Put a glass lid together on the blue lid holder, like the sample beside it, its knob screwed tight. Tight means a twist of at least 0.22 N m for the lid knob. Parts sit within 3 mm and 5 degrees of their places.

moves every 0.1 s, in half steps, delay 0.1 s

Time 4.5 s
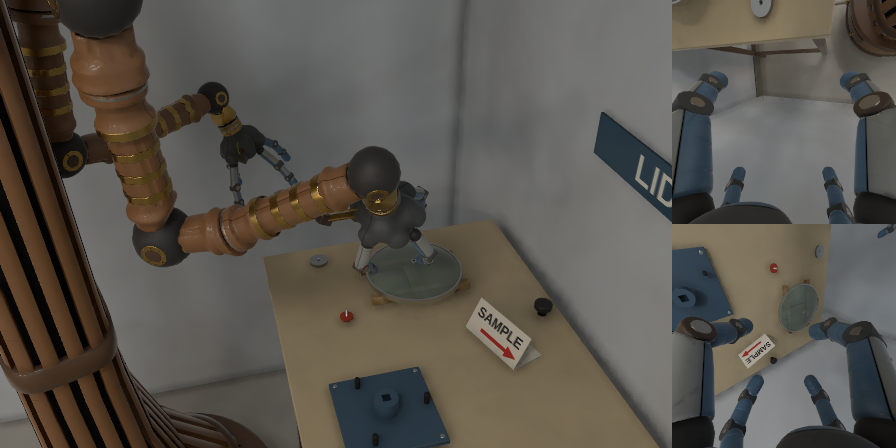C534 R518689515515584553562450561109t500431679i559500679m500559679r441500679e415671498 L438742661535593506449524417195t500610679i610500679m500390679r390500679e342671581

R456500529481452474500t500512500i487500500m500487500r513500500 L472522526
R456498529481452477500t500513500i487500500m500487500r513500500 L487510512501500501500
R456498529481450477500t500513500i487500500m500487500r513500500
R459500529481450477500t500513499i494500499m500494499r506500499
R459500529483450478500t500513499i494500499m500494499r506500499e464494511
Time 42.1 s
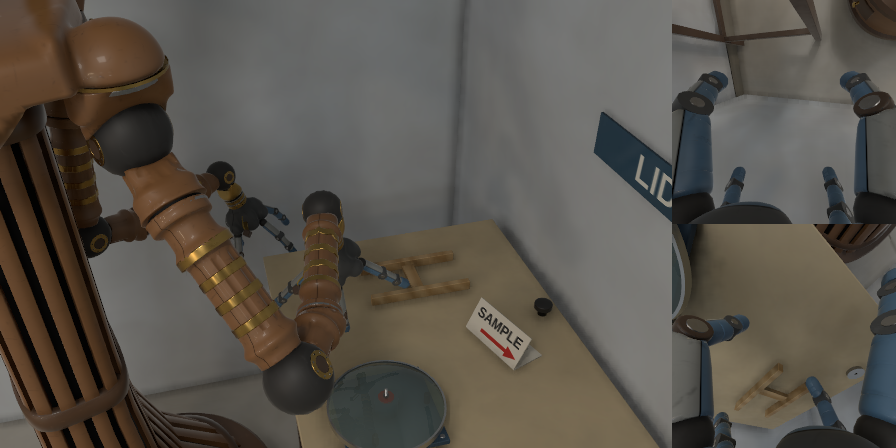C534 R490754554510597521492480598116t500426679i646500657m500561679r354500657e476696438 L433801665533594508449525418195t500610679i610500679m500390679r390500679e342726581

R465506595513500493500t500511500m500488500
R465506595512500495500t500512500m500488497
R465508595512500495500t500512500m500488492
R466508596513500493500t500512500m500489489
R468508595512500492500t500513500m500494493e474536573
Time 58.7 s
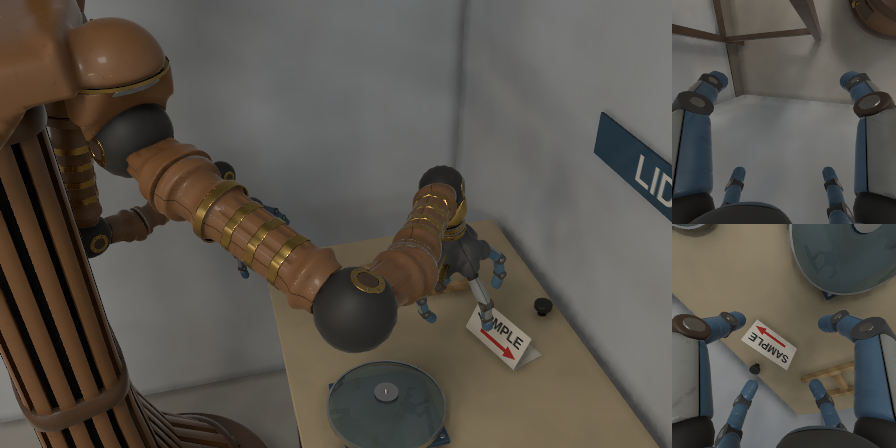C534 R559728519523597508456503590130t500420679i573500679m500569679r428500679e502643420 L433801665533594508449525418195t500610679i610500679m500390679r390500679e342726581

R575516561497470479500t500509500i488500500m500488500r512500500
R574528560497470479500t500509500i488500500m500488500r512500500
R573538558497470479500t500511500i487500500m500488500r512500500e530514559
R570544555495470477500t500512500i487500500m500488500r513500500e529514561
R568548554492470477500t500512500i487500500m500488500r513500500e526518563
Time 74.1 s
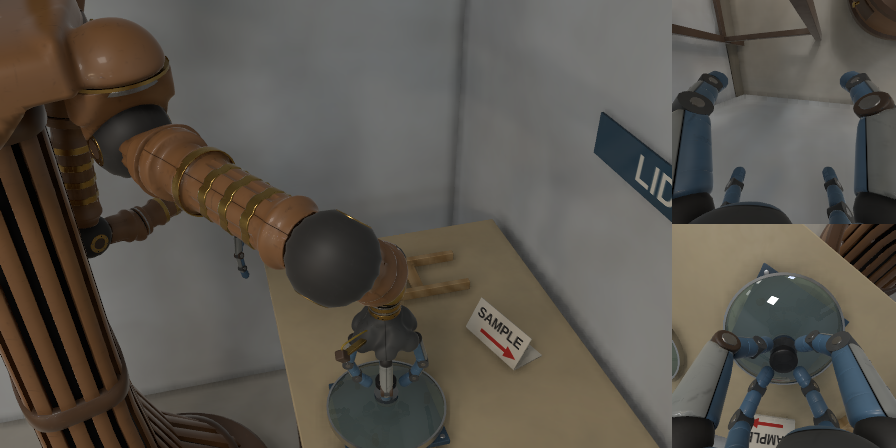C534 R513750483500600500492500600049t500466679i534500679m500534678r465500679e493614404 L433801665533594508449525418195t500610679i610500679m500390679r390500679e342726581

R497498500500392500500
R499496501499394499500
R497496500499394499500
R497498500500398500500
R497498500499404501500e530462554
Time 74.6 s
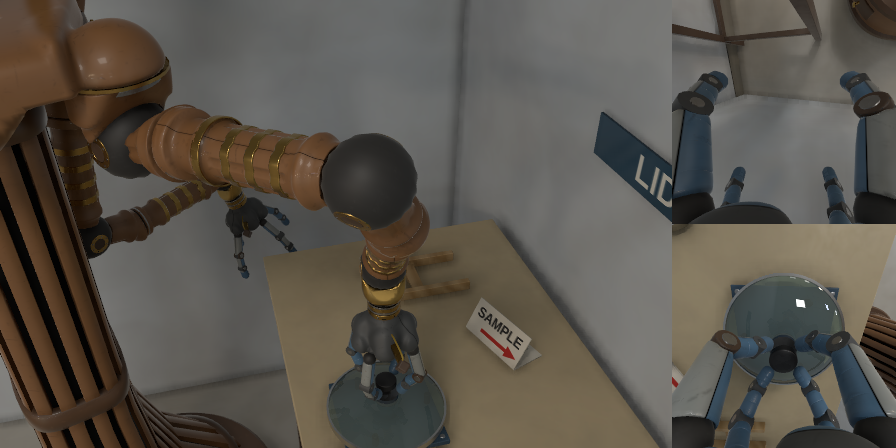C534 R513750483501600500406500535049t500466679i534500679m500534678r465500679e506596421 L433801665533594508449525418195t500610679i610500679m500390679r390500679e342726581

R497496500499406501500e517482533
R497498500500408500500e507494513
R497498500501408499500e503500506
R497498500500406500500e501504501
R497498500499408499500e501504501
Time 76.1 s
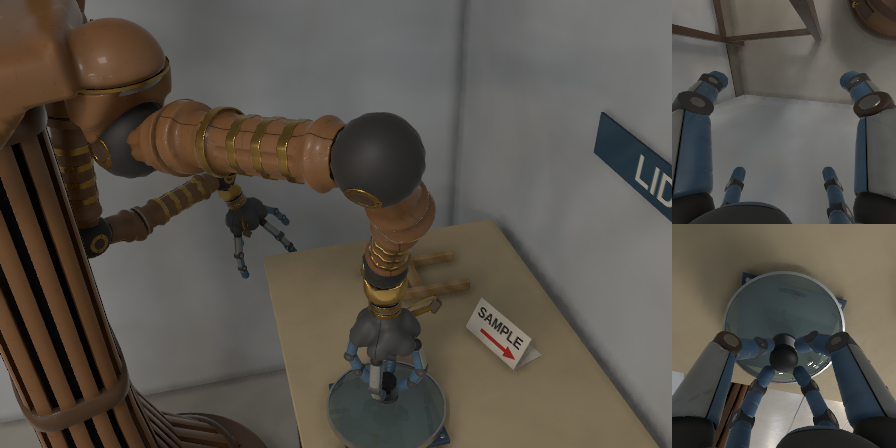C534 R513750483500600500466500406043t500469679i532500679m500532679r468500679e506595421 L433801665533594508449525418195t500610679i610500679m500390679r390500679e342726581

R497498503500524500500t500501500i496500500m500496500r505500500
R497498500500534500500t500499499i496500500m500496500r505500500
R499498501500550500500i495500500m500496500r505500500e489520483
R496500501500568500500i499500500m500495500r500500499
R497500500500586500500t500501500i497500499m500498499r504500498
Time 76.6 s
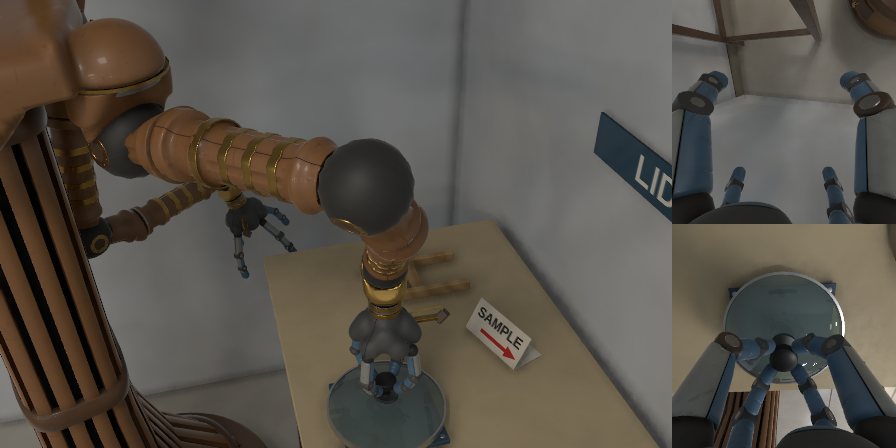C534 R513750483500600500431500428039t500469678i529500679m500528679r472501680e502601414 L433801665533594508449525418195t500610679i610500679m500390679r390500679e342726581

R497500500500600500500t500505498i492500496m500493496r509499496
R499500501500608500500t500509496i487501493m500488493r515499493
R499500501499608499500t500510495i485501492m499487493r517499492
R497498503499606499500t500510496i486501493
R499498501500604500500i487500494
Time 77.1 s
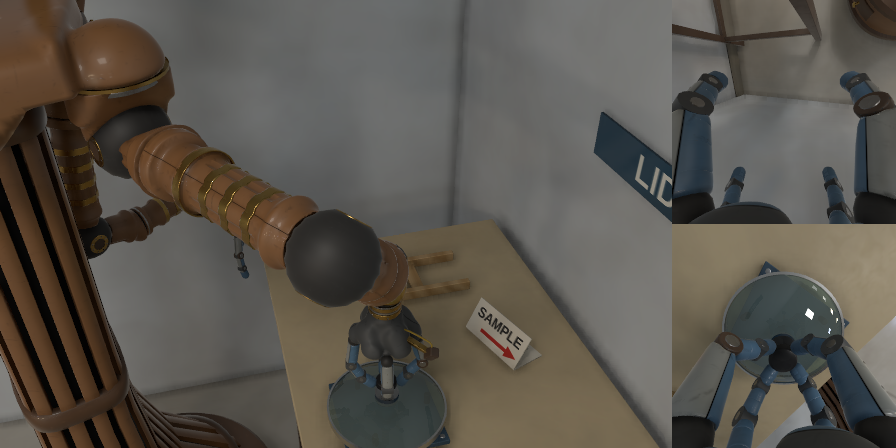C534 R513750483500600500402500521036t500471678i527500678m501526678r473501679e491618402 L433801665533594508449525418195t500610679i610500679m500390679r390500679e342726581

R497498500500602500500
R497498500500602500500
R497498500500602500500
R497498500499602499500
R496500501499604499500
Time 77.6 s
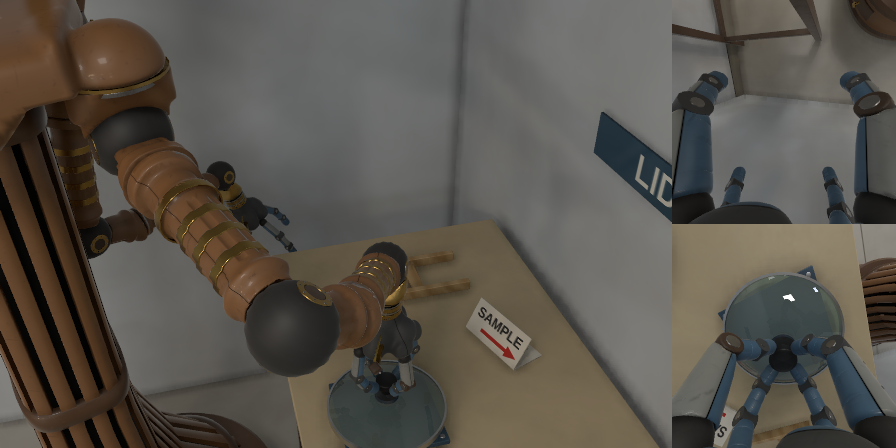C534 R513750483500600500464500593035t500471678i527500678m501526678r473502679e478636394 L433801665533594508449525418195t500610679i610500679m500390679r390500679e342726581

R496500501500606500500e458570493
R497498500500608500500
R497498500500608500500
R496500501500606500500
R496500501500606500500
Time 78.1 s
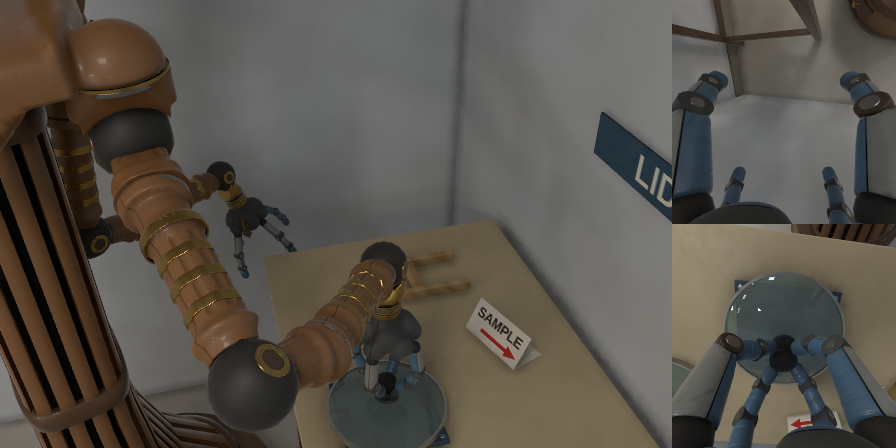C534 R513750483501600500562499578035t500471678i527500678m501526678r473502679e464657393 L433801665533594508449525418195t500610679i610500679m500390679r390500679e342726581

R496498501500608500500m498488494r516497492e454574515
R496500501501608501500
R496500501500608500500
R496498501500608500500
R494498503500602500500
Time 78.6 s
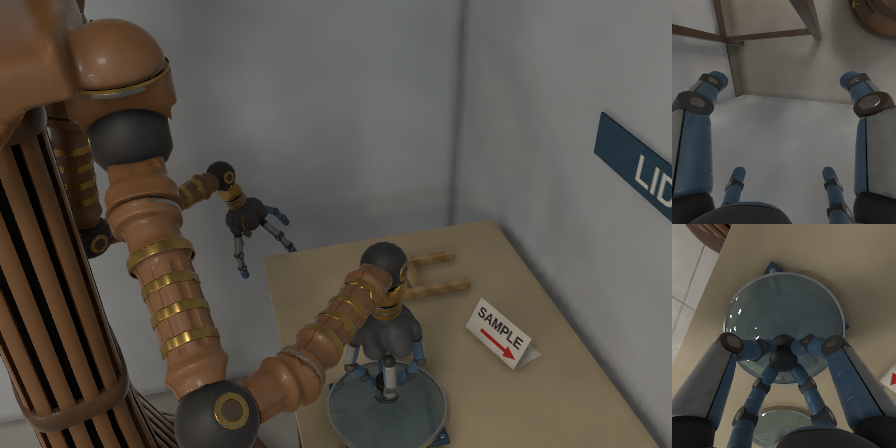C534 R513750483501600500599500485035t500471678i527500678m501526678r473502679e449679400 L433801665533594508449525418195t500610679i610500679m500390679r390500679e342726581

R496500504500596500500e469554531
R497500503500594500500e491522517
R497498503500594500500e501504504
R496498504500594500500i487500494m497488495e504500502
R496498504500592500500e503500500
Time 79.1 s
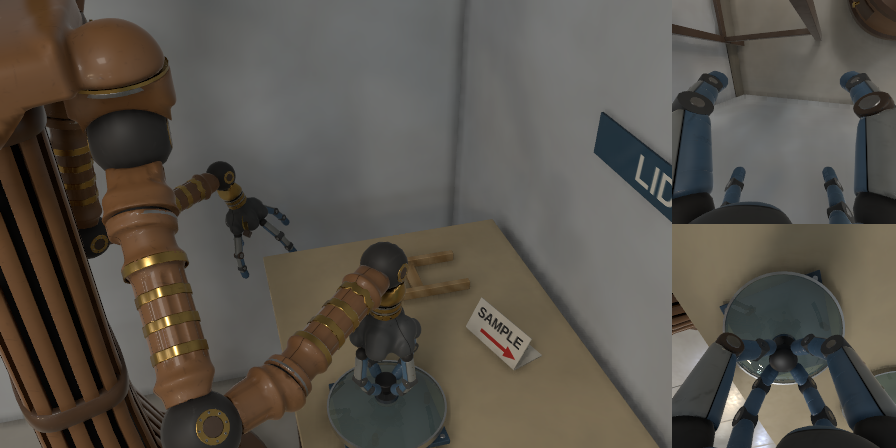C534 R513750483500600500547500412035t500471678i527500678m501526678r473502679e445686404 L433801665533594508449525418195t500610679i610500679m500390679r390500679e342726581

R496498504500590500500e503498500
R497498503500560500500e503498500
R497498503500522500500
hold
hold
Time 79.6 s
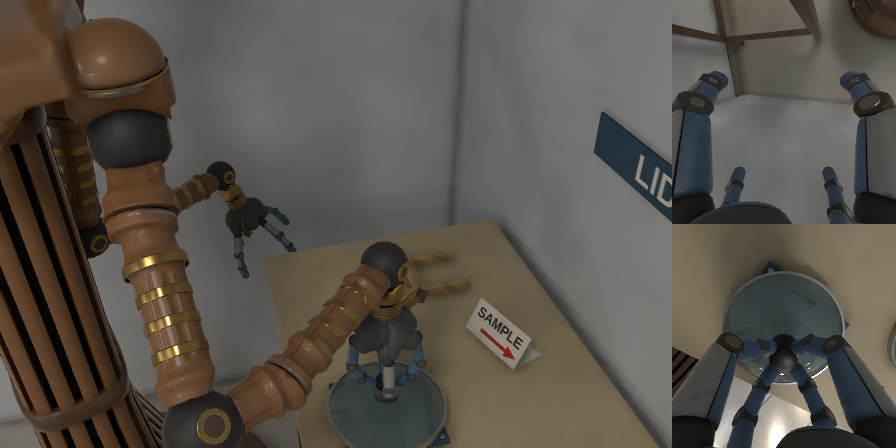C534 R513750483500600499503499400035t500471678i527500678m500526678r473501679e445686404 L433801665533594508449525418195t500610679i610500679m500390679r390500679e342726581

R496498504501496499500t500506498i492500497m498493497r510498496e509486492
R496498504501494499500t500501500i499500500m500499500r502500500e516476485
R497498503500484500500t500499500i501500500m500501500r499500500e518476487
R497500503501470501500t500498500i501500500m500501500r499500500
R496500501500444500500t500498499i502499499m500502499r498500499
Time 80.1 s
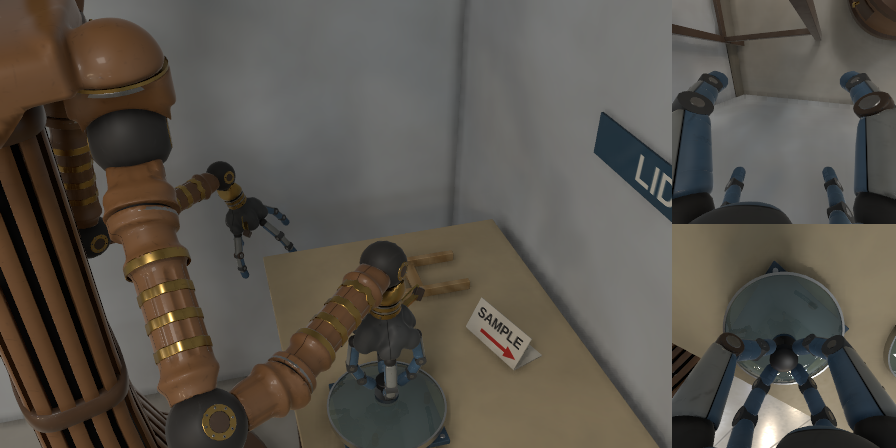C534 R513750483500600500516500401039t500470678i530502679m500529679r472501679e448681401 L433801665533594508449525418195t500610679i610500679m500390679r390500679e342726581

R496500501500418500500t500497499i502499499m500502499r497500499e544438471
R499498501500402500500t500497500i503499499m501503499r496500500
R499496501500394500500t500498500
R497496500500392500500m501502500e552418480
R497498500501392501500i502500500m500503500r497500500
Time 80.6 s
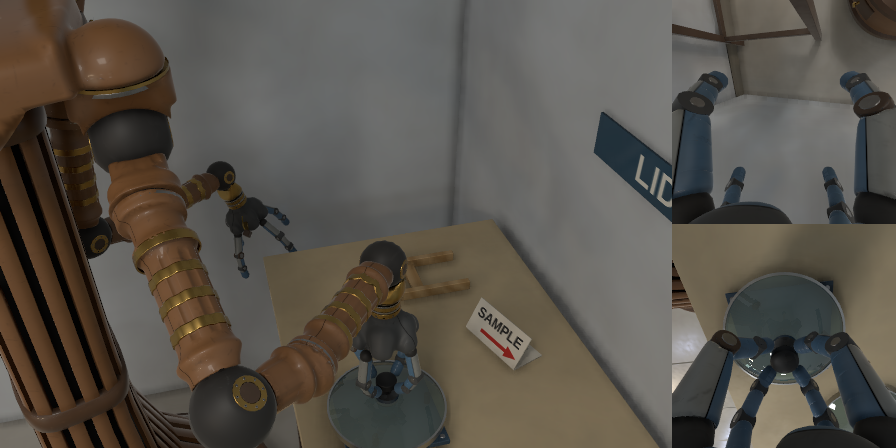C534 R513750483501600499589499454046t500467678i533501678m501532678r468501679e462661394 L433801665533594508449525418195t500610679i610500679m500390679r390500679e342726581

R499498499501394501500t500499501i501500501m499502501r497499500
R497496500501394501500i501500501m499502501e550424498
R497496500500392500500t500499501
R497498500501392499500i501499500e551424511
R497498500501396501500
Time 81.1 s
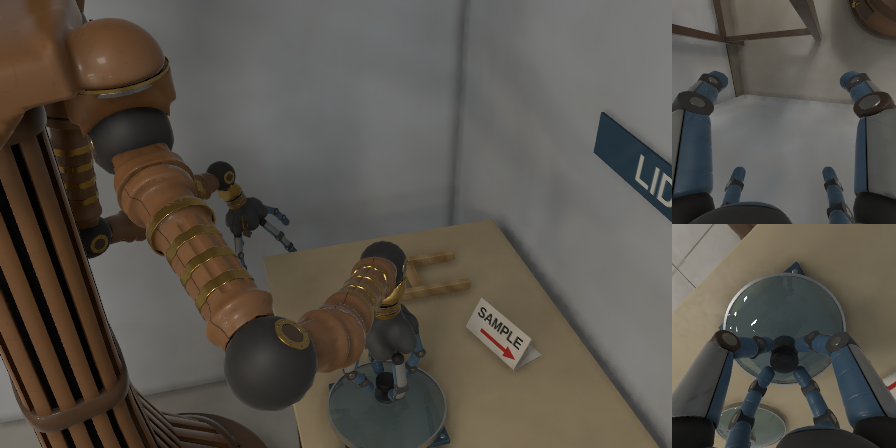C534 R512750483501600500584500554049t500466679i534500679m500534679r465500679e476640394 L433801665533594508449525418195t500610679i610500679m500390679r390500679e342726581

R497496500500398500500
R499496501500398500500
R497498500500398500500e544436525
R497498500500396500500
R497496500500394500500
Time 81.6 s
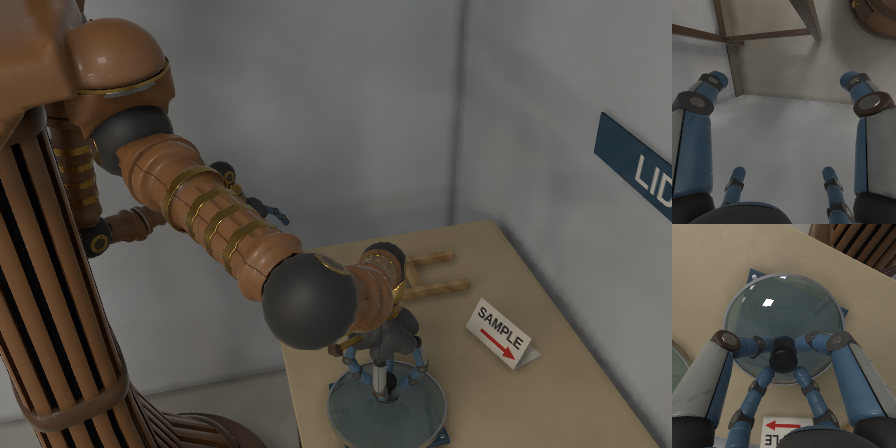C534 R512750483501600500500500600049t500466679i535500679m500534679r465500679e488622400 L433801665533594508449525418195t500610679i610500679m500390679r390500679e342726581

R497496500500392500500e548432543
R497498500500392500500
R499498501500394500500
R497498500500394500500
R497496500500392500500
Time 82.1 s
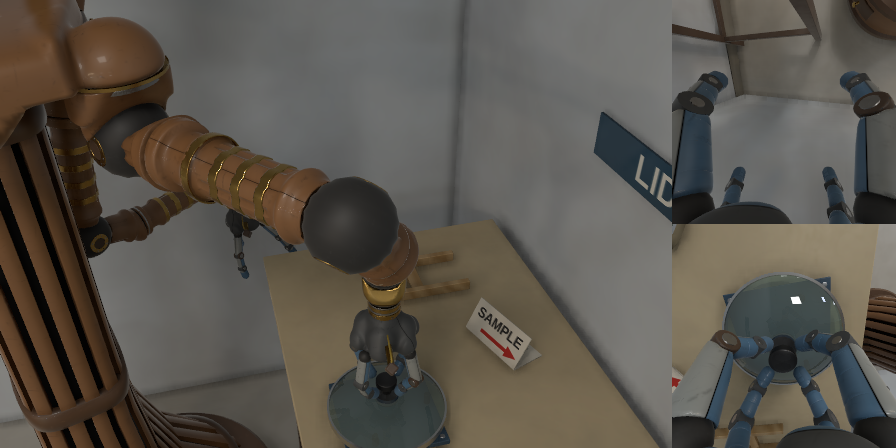C534 R513750483500600500419500559049t500466679i535500679m500534679r465500679e498607410 L433801665533594508449525418195t500610679i610500679m500390679r390500679e342726581

R497496500500392500500
R497496500499398499500
R497498500499404499500e528464551
R497498500499406501500e514484528
R497498500499408501500e504498507
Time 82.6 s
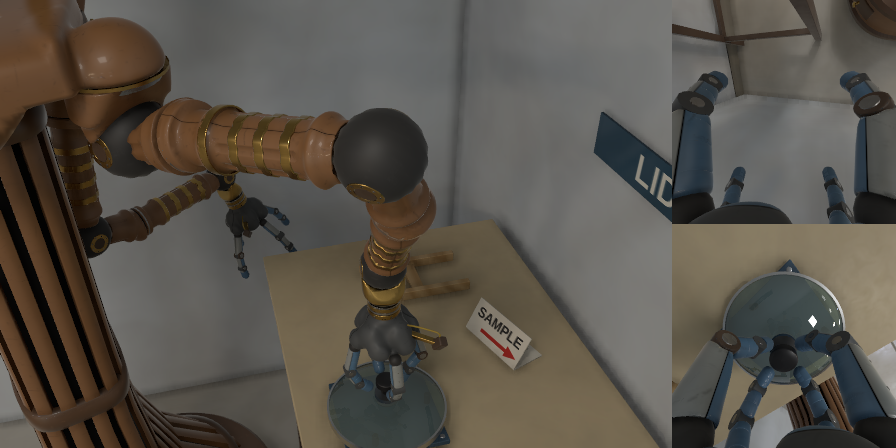C534 R512750483501600500407500464049t500466679i535500679m500534679r465500679e507594424 L433801665533594508449525418195t500610679i610500679m500390679r390500679e342726581

R499496501500408500500e501500501
R497498500500406500500e501500501
R499498501500410500500e501500501
R497498503500444500500
R496498501501480499500
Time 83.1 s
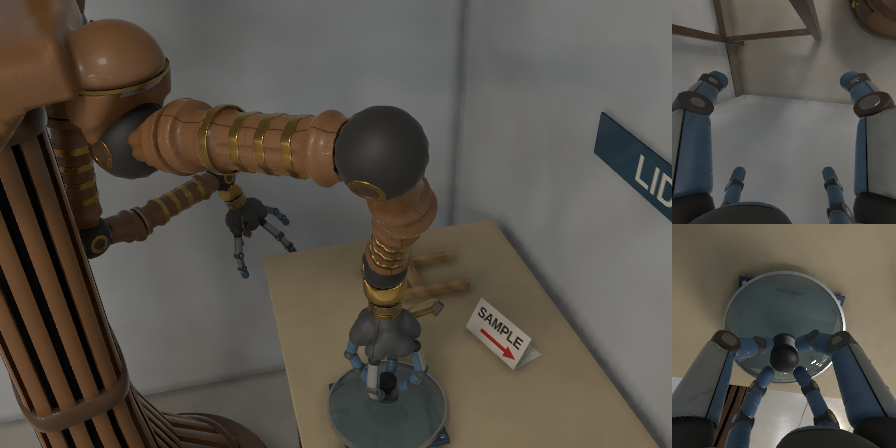C534 R513750483500600500468500405049t500466679i535500679m500534679r465500679e508593426 L433801665533594508449525418195t500610679i610500679m500390679r390500679e342726581

R497498500
R497498500500502500500
hold
Rt500502500i498500500m500498500r502500500
R497498500500502500500t500505500i495500500m500495500r505500500e495510488
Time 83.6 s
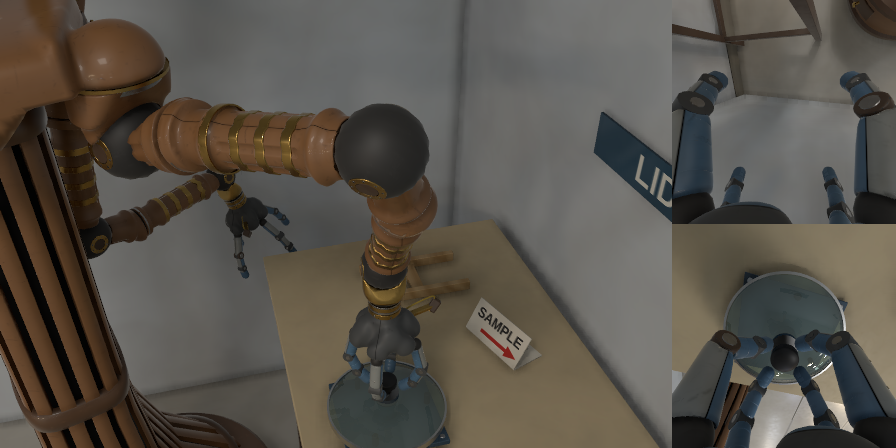C534 R513750483500600500469500405049t500466679i535500679m500534679r465500679e508593425 L433801665533594508449525418195t500610679i610500679m500390679r390500679e342726581

R497498500500504500500e491518481
R497500500500508500500t500505500i495500500m500495500r505500500e490520477
R497498500499512499500t500505500i495500500m500495500r505500500e487524474
R499498501499522499500t500500499i498500500m500495500r505500500
R497498500500534500500t500499500i500501500m500498500r505500500
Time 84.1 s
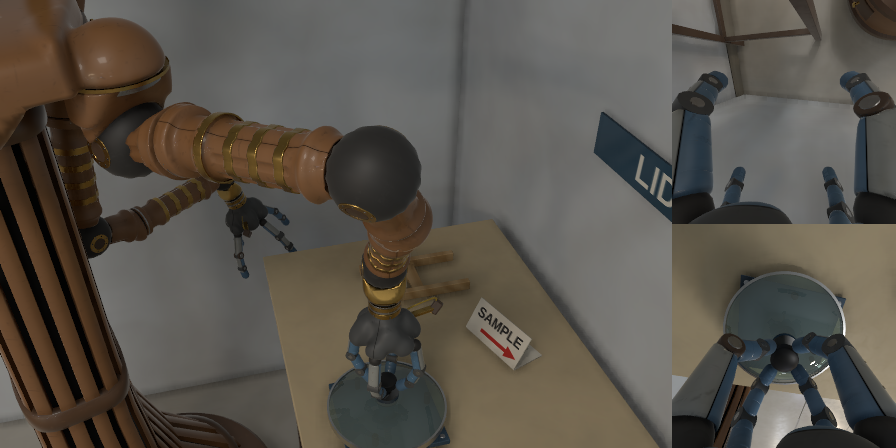C534 R513750483500600500459500409038t500471679i530499680m500528679r472500679e504598419 L433801665533594508449525418195t500610679i610500679m500390679r390500679e342726581

R496500501500550500500t500502499i498501499m500498499r501500499e492516486
R497500503500566500500t500507498i492501497m499493497r506499497
R499498501500584500500t500511496i486500494m499488494r510499494
R497500500501600499500t500512495i483500492m499484492r514498493
R496500501501606499500m500484492
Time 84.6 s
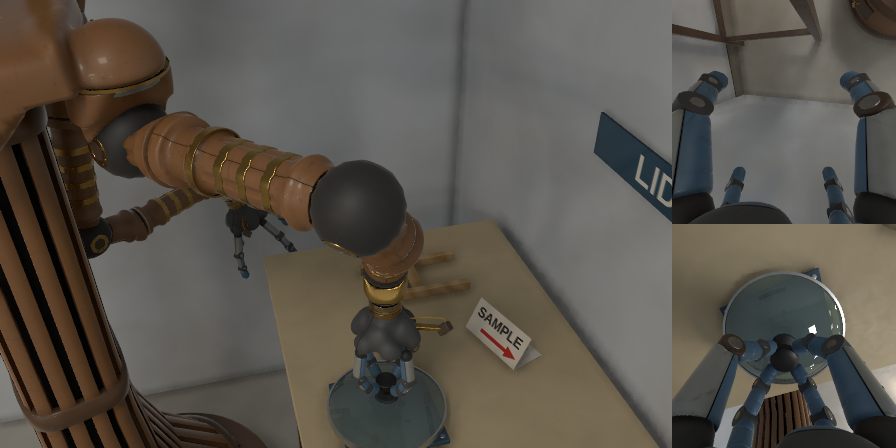C534 R513750483500600500409500458035t500473679i528500679m500527679r474501678e498607409 L433801665533594508449525418195t500610679i610500679m500390679r390500679e342726581

R496498501500606500500
R496498501500608500500i485499493
R496498501500608500500r514499494
R496498501500606500500
R496498501500604500500
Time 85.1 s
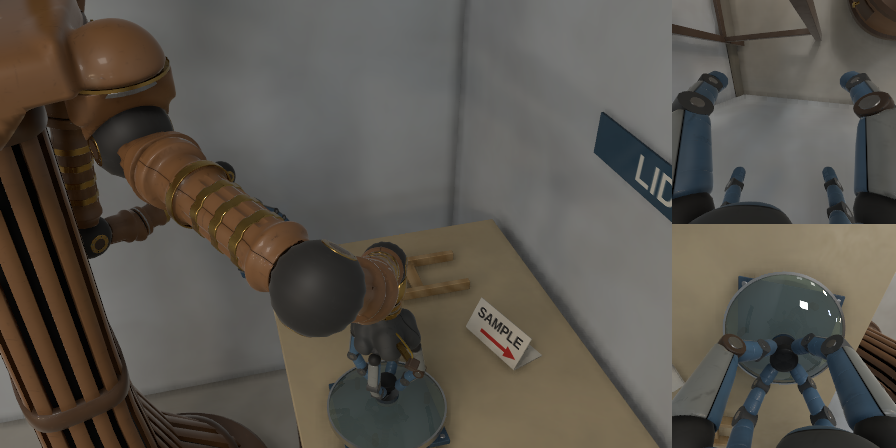C534 R513750483500600500412500548035t500472679i528500679m500527679r474500678e488622400 L433801665533594508449525418195t500610679i610500679m500390679r390500679e342726581

R496498501500602500500
R496500501500602500500e462562486
R494500503500604500500
R494500503501606501500
R496500501501606501500
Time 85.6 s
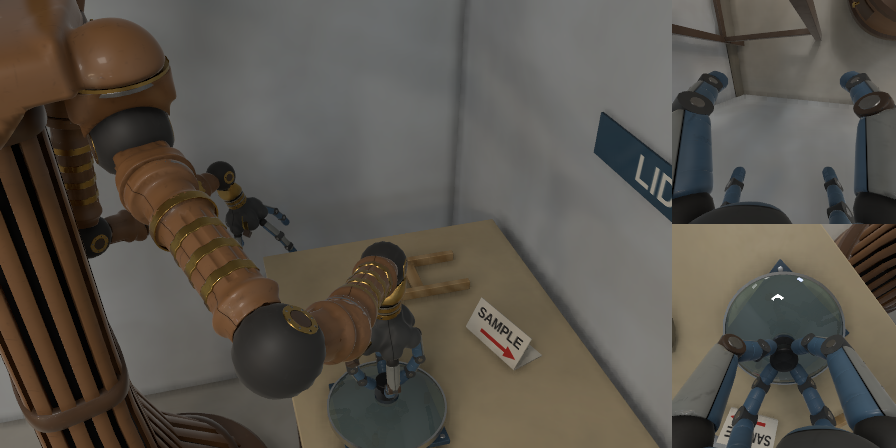C534 R513750483501600500494500600035t500472679i528500679m500527679r474500679e476640394 L433801665533594508449525418195t500610679i610500679m500390679r390500679e342726581

R494500503500606500500
R494500503500608500500
R494500503501608501500
R496500504501608501500
R496500504500608500500e455576522
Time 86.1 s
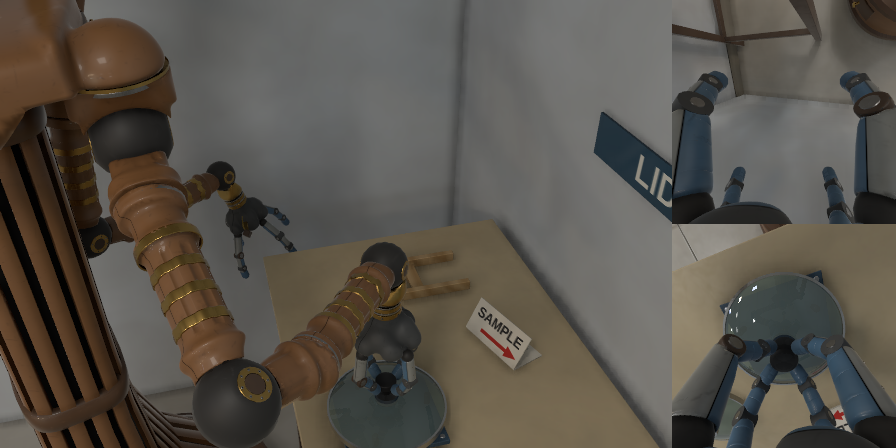C534 R513750483500600500589500546035t500473679i528500679m500527679r473500679e458666395 L433801665533594508449525418195t500610679i610500679m500390679r390500679e342726581

R496500504500606500500
R496500504500606500500i486498493m501485493r514499493
R496500504500604500500
R496500504500598500500e466558534
R496500504500594500500e487526518
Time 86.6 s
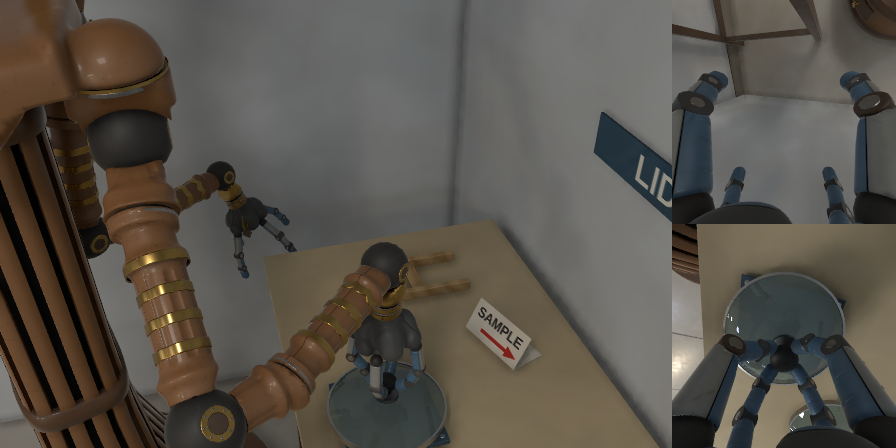C534 R513750483500600500586500449035t500473679i528500679m500527679r474501678e445686404 L433801665533594508449525418195t500610679i610500679m500390679r390500679e342726581

R496500504500592500500e500506506
R497500506500592500500e503500500
R497498506500592500500e503500500
R497498506501590499500e503500500
R497500503501560499500e501498499
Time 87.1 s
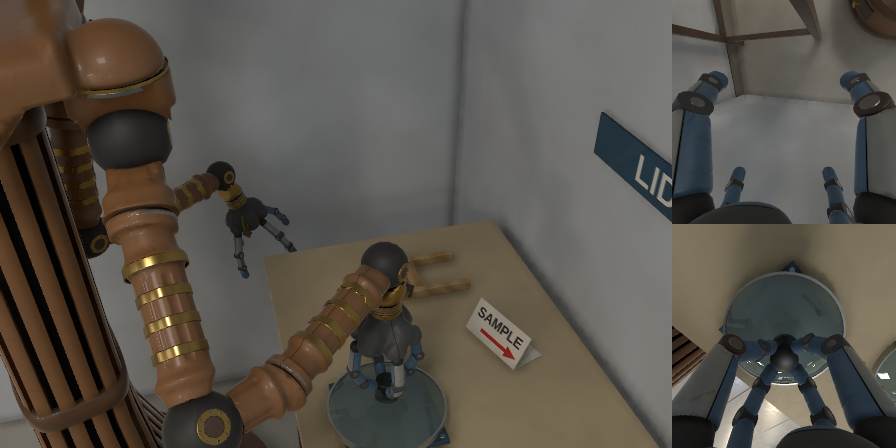C534 R513750483500600500522500402035t500473679i528499679m500527679r474501678e445687404 L433801665533594508449525418195t500610679i610500679m500390679r390500679e342726581

R497498503500522500500
hold
hold
Rt500509495i487499494m500487494r512499494e507488493
R497498503501494499500t500504498i495499498m500495498r505499498e513478488
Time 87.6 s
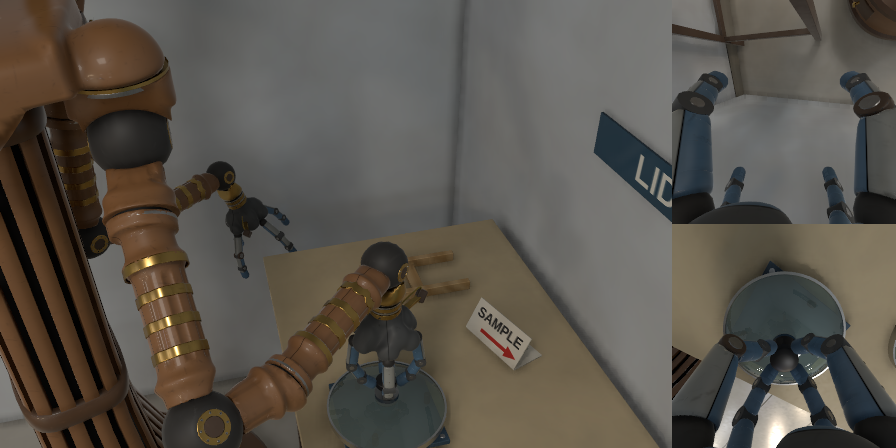C534 R513750483500600500504500400035t500473679i528499679m500527679r474501678e446685404 L433801665533594508449525418195t500610679i610500679m500390679r390500679e342726581

R497500503500484500500t500499500i501500500m500501500r499500500e516478488
R497500503500472500500t500499500r499500500
R497500503500444500500t500498500i502499500m500501500r498500500
R499498501500416500500t500497500i502499500m501501500r498500500e544436471
R499498501500402500500t500495500i504499499m501504499r495500500
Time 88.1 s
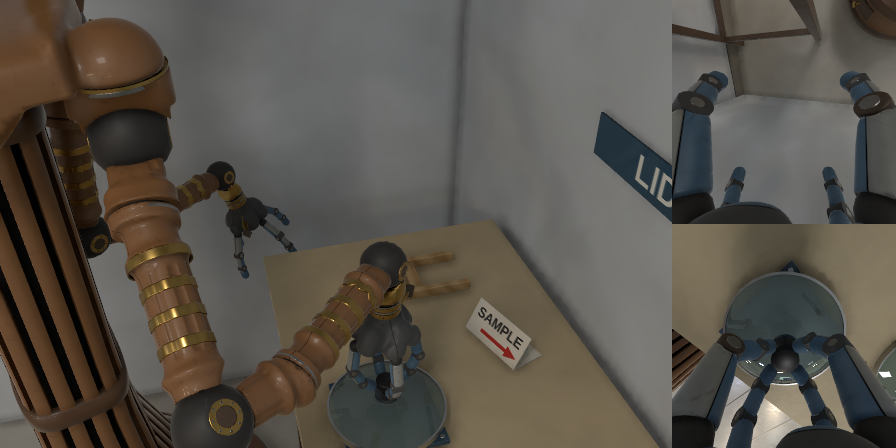C534 R513750483500600499545499411041t500470679i531499679m499530680r471500679e453675398 L433801665533594508449525418195t500610679i610500679m500390679r390500679e342726581

R497498500500394500500t500495500i505500500m501505499r494500500e552420474
R497498500503392500500i503501500m500506499
R497496500501394501500m500503500e550420484
R497496500500394500500
R497496500500392500500
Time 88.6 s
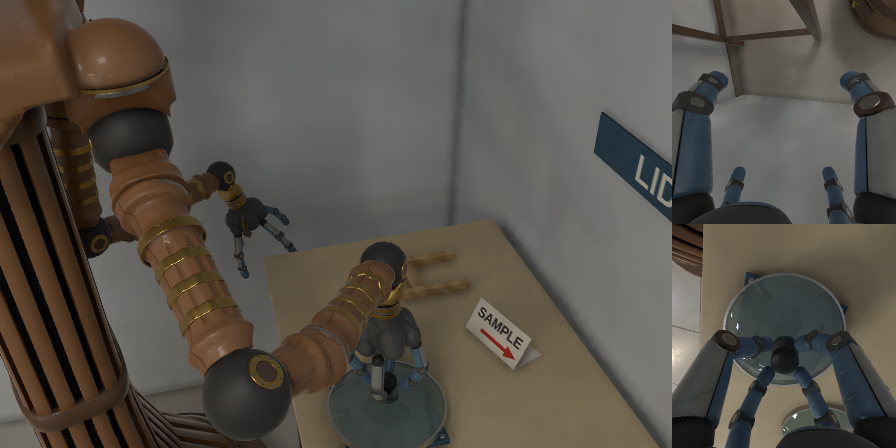C534 R513750483501600499600499494051t500465679i535500679m500536678r466500679e468653394 L433801665533594508449525418195t500610679i610500679m500390679r390500679e342726581

R497498500500392500500m500499500e551422502
R497498500501394501500
R499496499501396501500
R497496500500396500500e549428518
R497498500500396500500
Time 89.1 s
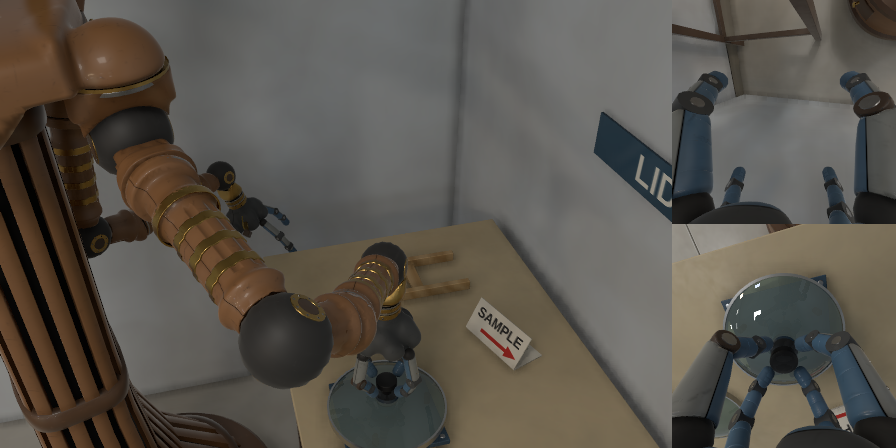C534 R513750483500600500565500576050t500465679i535500679m500535678r465500679e478637395 L433801665533594508449525418195t500610679i610500679m500390679r390500679e342726581

R499498501500398500500
R499498501500398500500
R497496500500398500500
R497496500500398500500e544436539
R497498500500394500500
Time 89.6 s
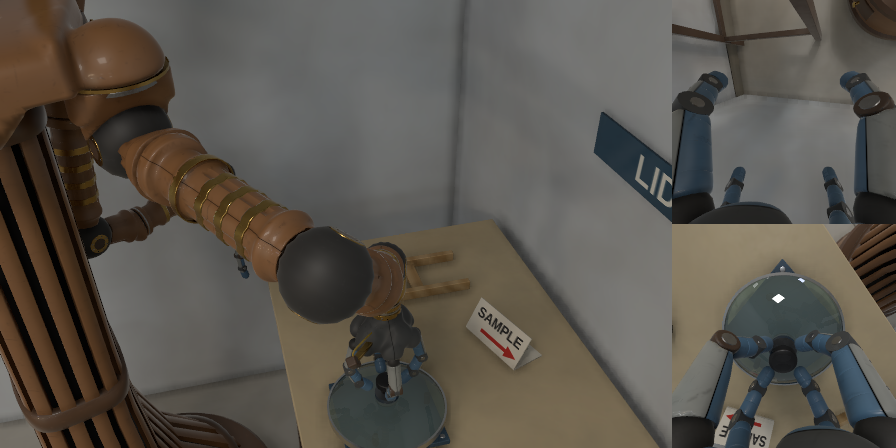C534 R513750483501600500471500596050t500465679i535500679m500535678r465500679e491619402 L433801665533594508449525418195t500610679i610500679m500390679r390500679e342726581

R497498500500392500500
R497496500500394500500
R497496500500394500500
R497498500499392499500e543442564
R499498501499396499500
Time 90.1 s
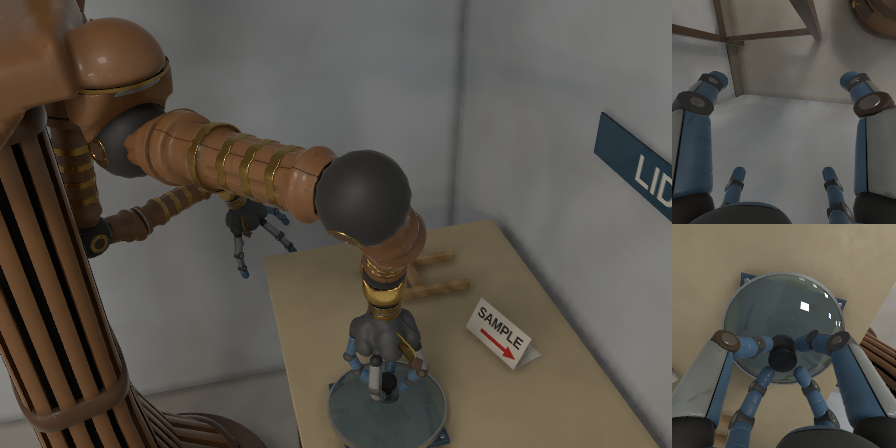C534 R513751483501600500401501512050t500465679i535500679m500535678r465500679e504599419 L433801665533594508449525418195t500610679i610500679m500390679r390500679e342726581

R499496501499404501500e529460552
R497496500499406501500e512484522
R496498498500406500500e503498506
R499498499500408500500e501500501
R497498500500408500500e501500501
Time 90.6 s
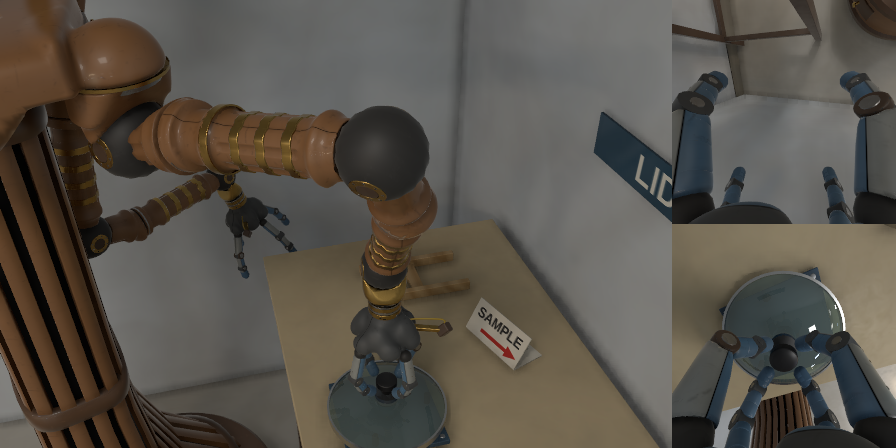C534 R513750483500600500431500428050t500465679i535500679m500535678r465500679e508594425 L433801665533594508449525418195t500610679i610500679m500390679r390500679e342726581

R497498503500410500500e501502501
R499498501500440500500e501502501
R499498501500478500500
hold
R497498500
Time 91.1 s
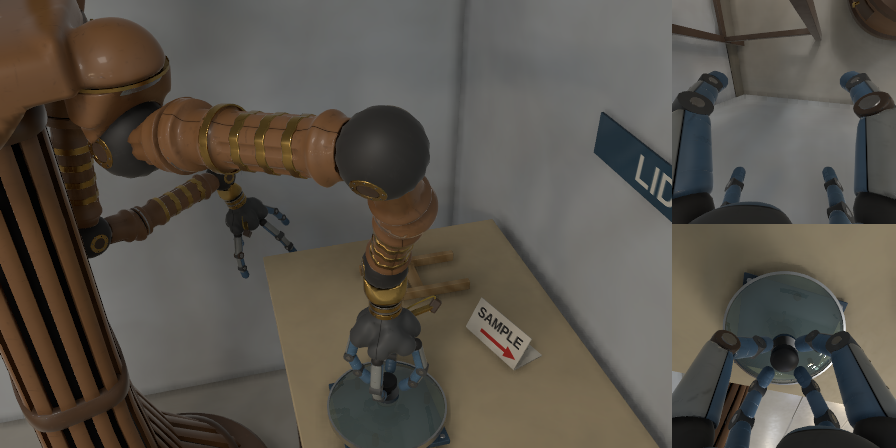C534 R513750483500600500469500405050t500465679i535500679m500535678r465500679e508594425 L433801665533594508449525418195t500610679i610500679m500390679r390500679e342726581

Rt500502500i498500500m500499500r501500500
Rt500505500i495500500m500496500r505500500e496508493
R496498501500502500500t500505500e491514481
R496498501500508500500t500505500i495500500m500496500r505500500e488518475
R497498500500512500500t500505500i495500500m500496500r505500500e487520474
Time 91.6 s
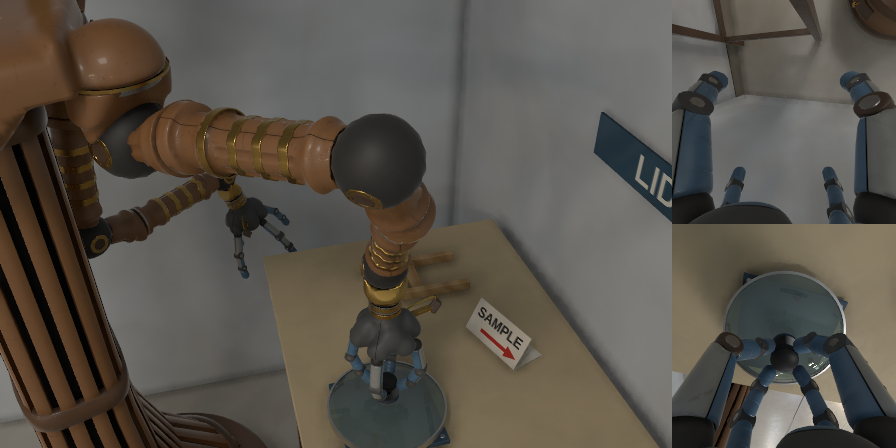C534 R513750483500600500466500406042t500470679i531500679m500531678r470500679e506596422 L433801665533594508449525418195t500610679i610500679m500390679r390500679e342726581

R497500500500522500500t500505500i499500500m500496500r505500500
R497500500499532499500t500500499m500496500r505500500
R497500500499548499500t500502499i498500499m499500500r501500500e493514487
R497500500501564499500t500505498i491500497m499495498r506499497
R499498501501582499500t500510496i486501494m499490495r510499494
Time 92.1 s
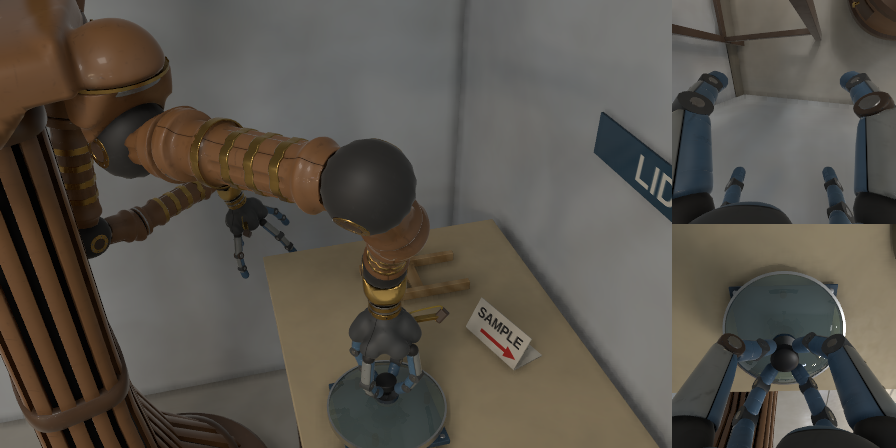C534 R513750483500600500433500426038t500472679i530499679m500529679r473501679e502601415 L433801665533594508449525418195t500610679i610500679m500390679r390500679e342726581

R497498500500598500500t500512495i483501492m500485493r515499492
R497498500500606500500
R496498501500608500500
R496498501500608500500
R496498501500608500500
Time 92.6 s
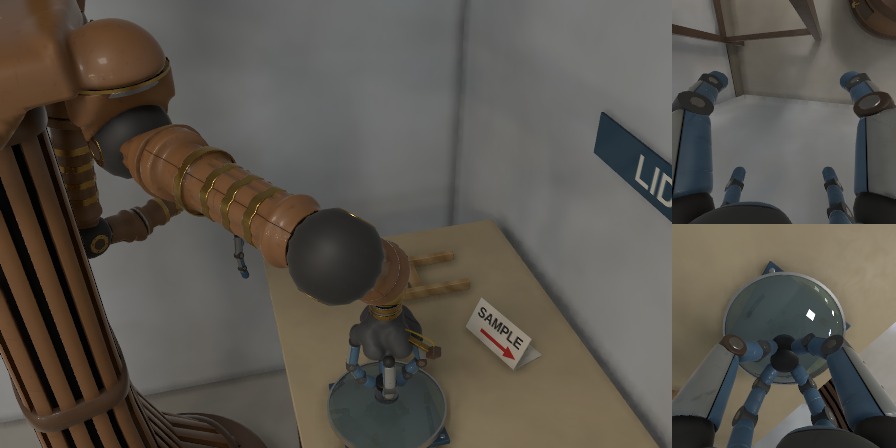C534 R513750483500600500400500507035t500473679i528500679m500528678r474501678e493614404 L433801665533594508449525418195t500610679i610500679m500390679r390500679e342726581

R496498501500606500500
R494498503500604500500
R494498503500602500500
R494498503500602500500
R496500504500604500500e459568488
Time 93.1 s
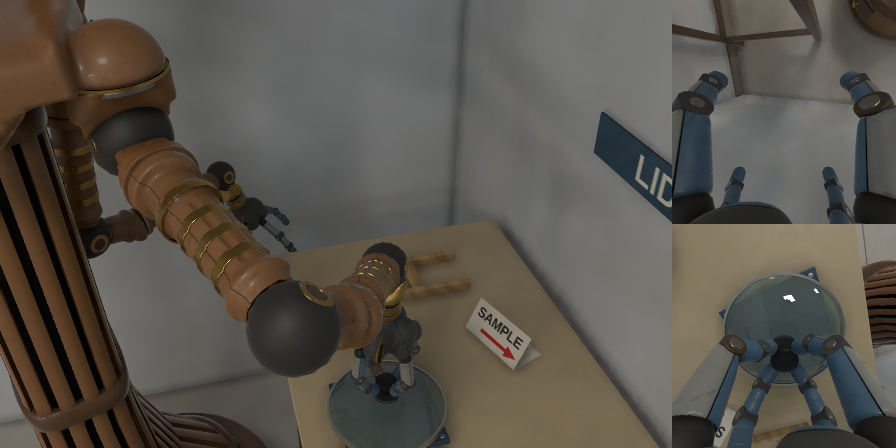C534 R513750483501600500463500593035t500473679i528500679m500528678r474501678e478636395 L433801665533594508449525418195t500610679i610500679m500390679r390500679e342726581

R496500504500606500500
R496498504500606500500
R496498504501606501500
R496500504500608500500
R496498504500608500500
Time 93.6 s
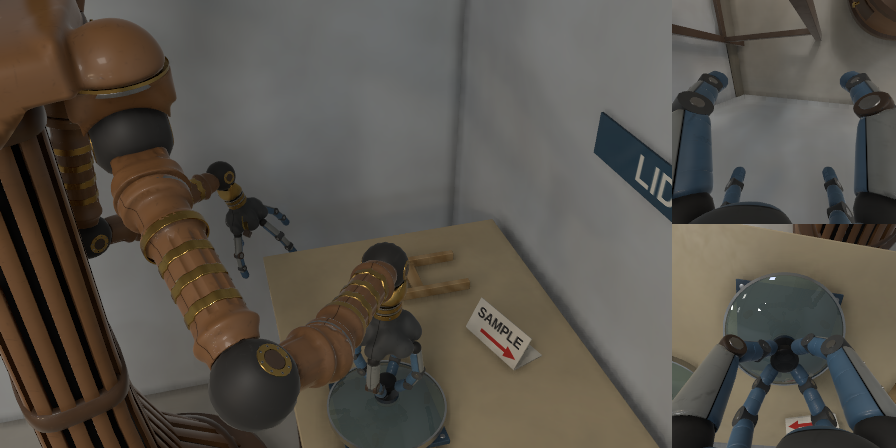C534 R513750483500600500561500579035t500473679i528500679m500528678r474501678e465657394 L433801665533594508449525418195t500610679i610500679m500390679r390500679e342726581

R496498504501606499500e450574513
R496500504501606499500
R498498504500608500500
R498498504500608500500
R498500504500604500500
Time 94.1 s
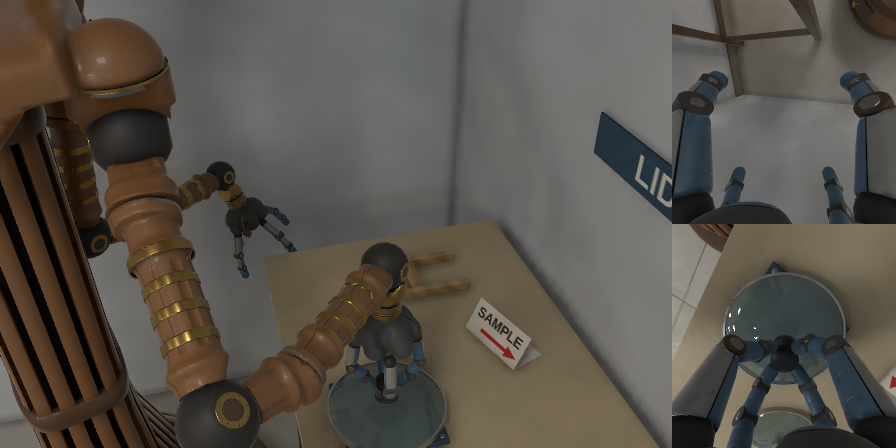C534 R513750483500600500599500487035t500474679i528500679m500528678r474501678e450679400 L433801665533594508449525418195t500610679i610500679m500390679r390500679e342726581

R498498504500598500500e465558532
R497498503499594499500e485526516
R497500503499592499500i485499493m502486493r514498493e498506504
R498498504500594500500e503500500
R498498504501594499500e503500500
